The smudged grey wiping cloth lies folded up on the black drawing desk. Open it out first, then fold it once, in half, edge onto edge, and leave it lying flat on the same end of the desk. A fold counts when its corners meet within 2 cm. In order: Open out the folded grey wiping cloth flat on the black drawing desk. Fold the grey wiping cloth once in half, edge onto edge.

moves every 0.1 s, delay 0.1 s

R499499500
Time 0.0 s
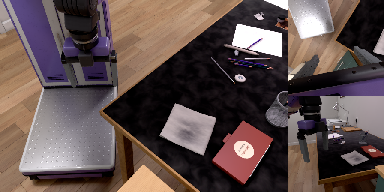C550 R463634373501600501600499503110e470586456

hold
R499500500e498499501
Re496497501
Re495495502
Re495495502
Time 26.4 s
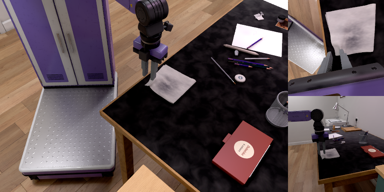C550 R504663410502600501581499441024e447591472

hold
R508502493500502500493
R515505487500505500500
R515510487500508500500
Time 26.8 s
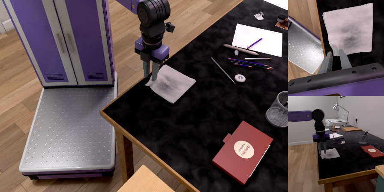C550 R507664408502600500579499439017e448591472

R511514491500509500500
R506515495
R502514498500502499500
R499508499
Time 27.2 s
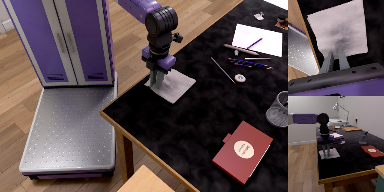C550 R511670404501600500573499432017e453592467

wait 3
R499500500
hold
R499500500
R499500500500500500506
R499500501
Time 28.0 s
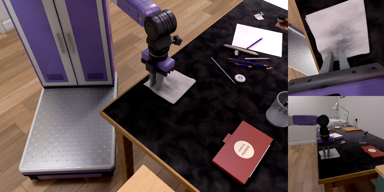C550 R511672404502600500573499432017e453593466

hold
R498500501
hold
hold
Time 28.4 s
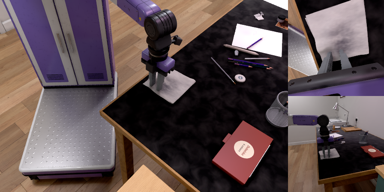C550 R511672404502600500573499432023e452593466

hold
R499499500500500500494
R500499500500500500490
R501499499500500500490
R501499498500500500494
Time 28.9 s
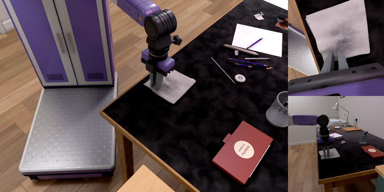C550 R511672404502600500573499432013e452593466

R501499498
R501499499500500500494
R501500499
R501500499500500499495
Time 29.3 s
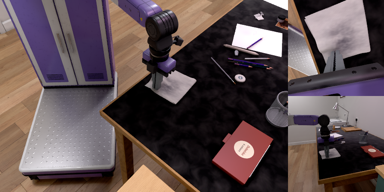C550 R511672404501600500573499432002e453593466

hold
hold
R499499500500500500510
R499499500501500501500
R498499501501500502518
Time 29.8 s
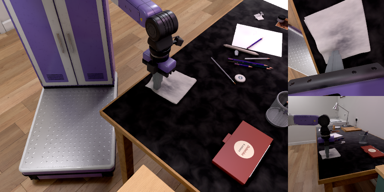C550 R512672403502600500573499432000e454593465

R497500502
R497499502500500500506
R497500502
hold
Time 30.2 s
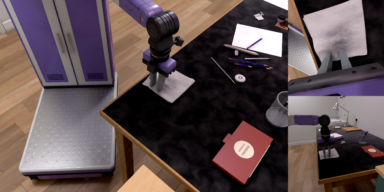C550 R511672404500600501573501432024e454593465

R498501501
hold
hold
hold
R499501500502500502500
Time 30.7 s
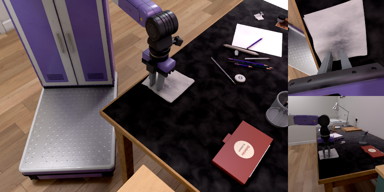C550 R511672404501600501573500432024e454593466

R500501500503500503500
hold
hold
hold
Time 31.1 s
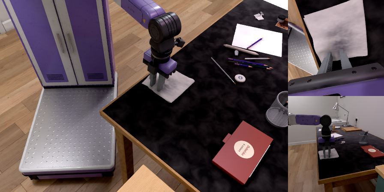C550 R511672404498600504573504431024e456592464

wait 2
R500501499500499500494
R501501498500499500490
R501501498500500500500
R501501498500500500493
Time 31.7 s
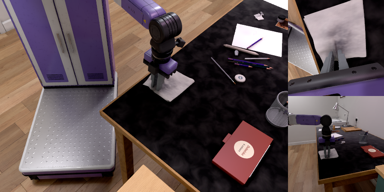C550 R511672404498600504573505432014e456592463

R501501498
R501502498
R500502497500500500495
R500501497
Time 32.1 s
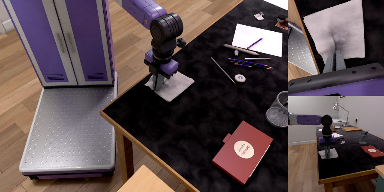C550 R512672404497600504573505432005e457592463

hold
hold
hold
R500496499
R501490498
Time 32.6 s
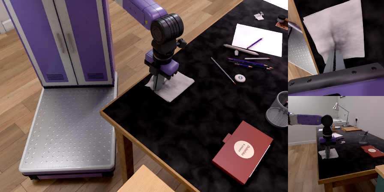C550 R512672403497600505573505432003e458592462

R502485497
R503482497
R504480496
R505481495
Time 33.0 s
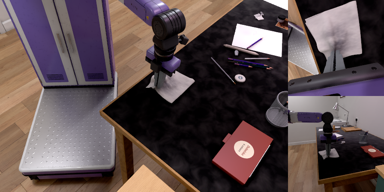C550 R513667402497600504573505432003e459589462

R503488496
hold
hold
hold
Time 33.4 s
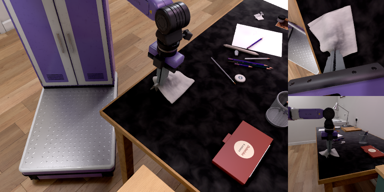C550 R515662401497600504573505432003e461587461

R500502499505500505500
R502505497510500511500
R504507495510500512500
R504509495508500509500
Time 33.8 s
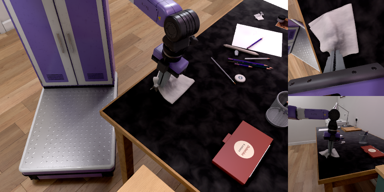C550 R516664400487598513572519433003e467586455

R504511496
R503512496
R502511497495500494500
R501509499490500488500
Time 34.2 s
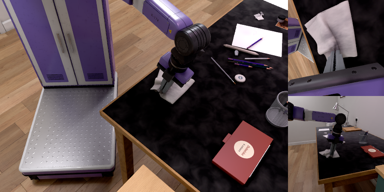C550 R517668398481596518571526434003e473586446

R498506502489500487500
R495504502491500490500
R496502502494500494500
hold
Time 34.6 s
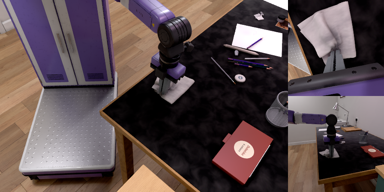C550 R517671398498600504573504432003e463591457

hold
R499500500
R499500500500500500515
R499499500500500500510
R499497500
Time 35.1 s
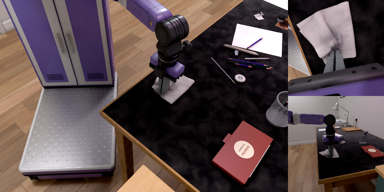C550 R517671398499600502573502432003e461591459

R499491500
R499485501500500499500
R497480503497498495500
R494478504493497490517
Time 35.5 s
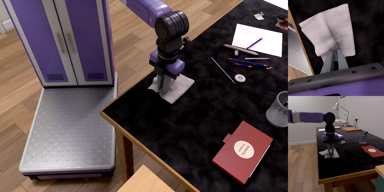C550 R517667399501600502574500432013e461590460

R490482505490496486500
R488489504489496485500
R487495504489496486500
R486498504490496486500
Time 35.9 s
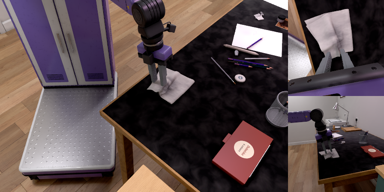C550 R513661401521597488575476439030e445593472

R484498503489495486500
R483497503489495486500
R482497504489496486500
R482497504490496487500
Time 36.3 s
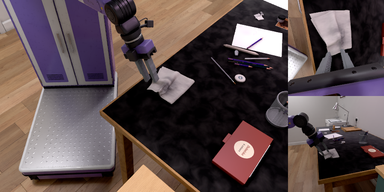C550 R507660402540589476572454448030e420603479

R489498502494498492500e460514496
R496499500
hold
hold
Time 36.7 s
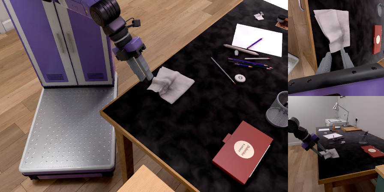C550 R502660403551580469567440456030e402609478

hold
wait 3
R502501499503501506492
R504502499507502512500
R505502498509503513500
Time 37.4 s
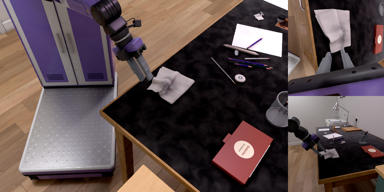C550 R503660403548583471569444454030e406608479

R505502498510504513500
R505504498510504514500
R504505498509503514500
R503506499509503513500
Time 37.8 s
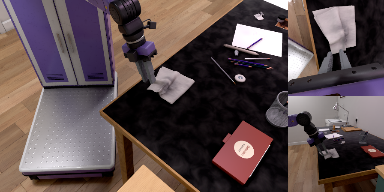C550 R505662402531593480575463445022e428600478

R504508499509503513500
R505512498509503512500
R504515499508503509500
R502515499505501505500
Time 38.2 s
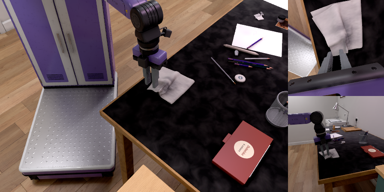C550 R507666402509599494577489437022e446594471

R500512500
R499506500500500500500
hold
R499500500
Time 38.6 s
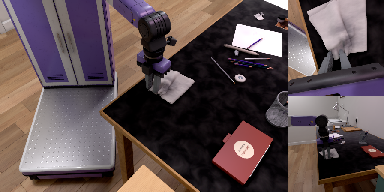C550 R508672401504600498577496436022e450595467

hold
hold
hold
R499501500
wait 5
R500500500500500500494
R501500499500500500490
R501501499
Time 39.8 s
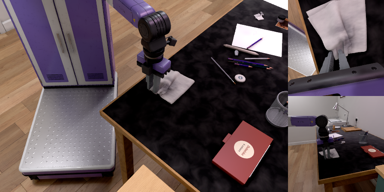C550 R508672401505600498577495436013e450595467

R501501499500500500495
R501500498
R501500498
R502500498
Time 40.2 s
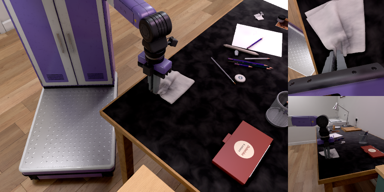C550 R509672401505600498577495436008e451595466

R502500499
R501500499
hold
hold
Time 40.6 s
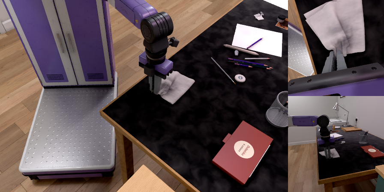C550 R510672400504600498577495436008e452595466

hold
R499499500
R499498500
R499494500
R498490500
R498484501
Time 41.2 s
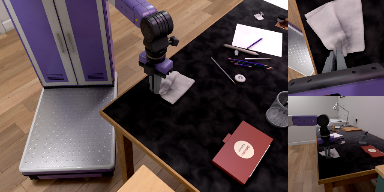C550 R510670400504600498577495436008e452595466

R499480500
R500477499
R502477499
R501485499
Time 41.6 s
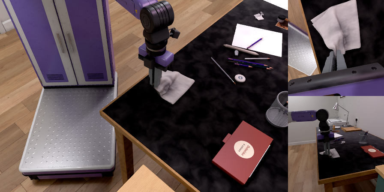C550 R509663400505600498577495436008e453591467

hold
hold
hold
hold
R502490498501502501500
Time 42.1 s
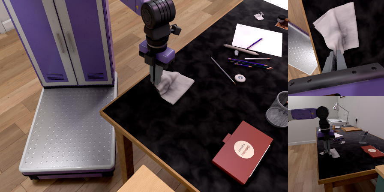C550 R510660400504600498577495436008e454589467

R505482497501503502500
R508478496501503502500
R510477496501502501500
R512478494
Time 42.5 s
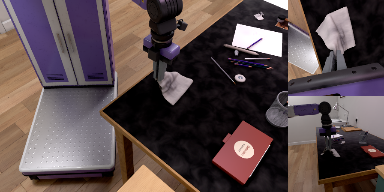C550 R512654399502600499575498433008e458585466

R513480492
R509488495
hold
hold
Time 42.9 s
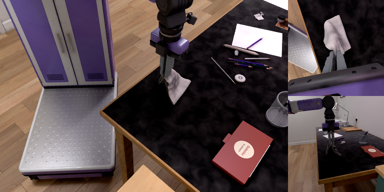C550 R518646396502600500574499433008e463580462

hold
hold
hold
R499498500
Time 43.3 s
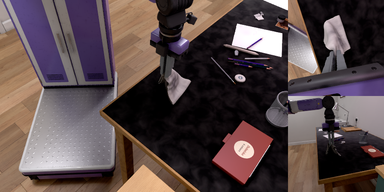C550 R518646396502600500574498433008e463580463

hold
hold
hold
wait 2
R491505497500499500500
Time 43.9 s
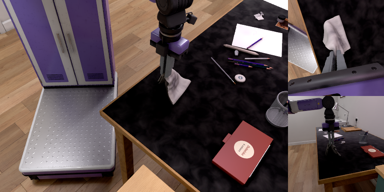C550 R518646396502600500574498433008e463580463

R483511495500498500500
R478515493500497500500
R476518492500496500500
R475521492500496500500
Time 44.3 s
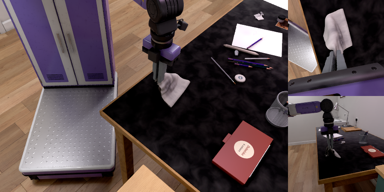C550 R512651394502600500576498435008e461584463

R474522493500495500500
R474522495500495500500
R474522496500495501500
R476520497500494501500
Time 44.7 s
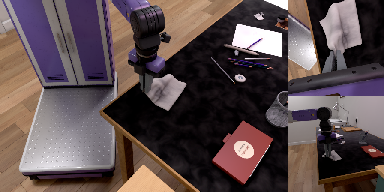C550 R500662391502600500581498441008e456591464

R479518498500494500500
R482514499500496500500
R486510500500498500500
R492505500500499500500
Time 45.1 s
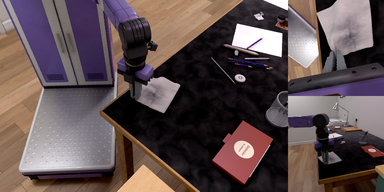C550 R492669391502600500585499447007e450598465

hold
R499499501
hold
R499499500
hold
R499499500500500500513
R499498500
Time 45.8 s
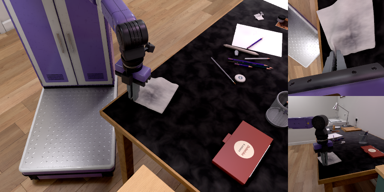C550 R490671391501600500585499448007e449599466

R498494500500500500515
R497487500
R500483504500502500500e501494503
R506481510500507500500e501489506
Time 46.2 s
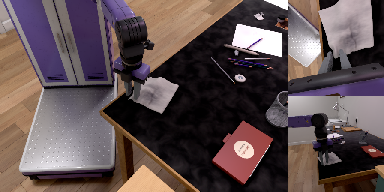C550 R489667391501600500585499448022e449598466

R512483518500511500500
R517487526500513500500
R519491529500514500500
R519494529500515500500e494487511
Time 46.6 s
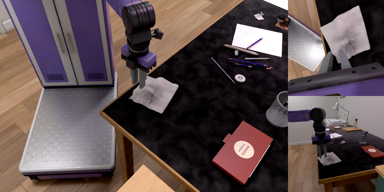C550 R496661400502600500575499434022e449591470

R516498528500515500500e489502507
R513502527500514499500e488505506
R509503521500511499500e492500505
R504500511
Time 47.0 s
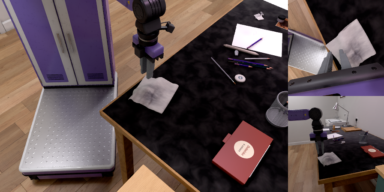C550 R502661412502600499559499419022e445590474

R500499502500501500500
hold
hold
R499503502500506500505
R499508505500513500500
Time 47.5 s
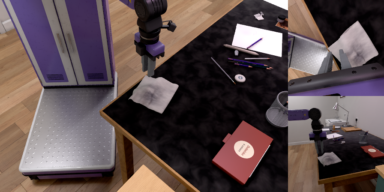C550 R503662413501600499556499417022e444589475

R498509506500515500497
R498509504500514499500
R498511502500514499500
R499511501500512500500
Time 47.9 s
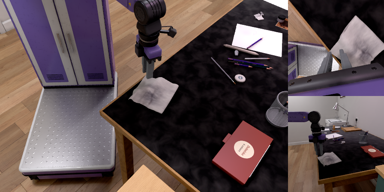C550 R503666415501600499539499408024e443588476

R499511501500507500500
R499510501
R499506500
R499501500500500500500
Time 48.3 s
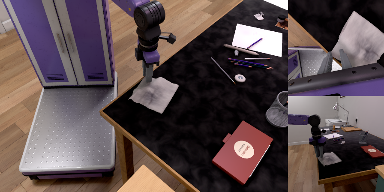C550 R502671416501600499528498404024e443589475

hold
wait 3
R500500500
R500501500
R499501500
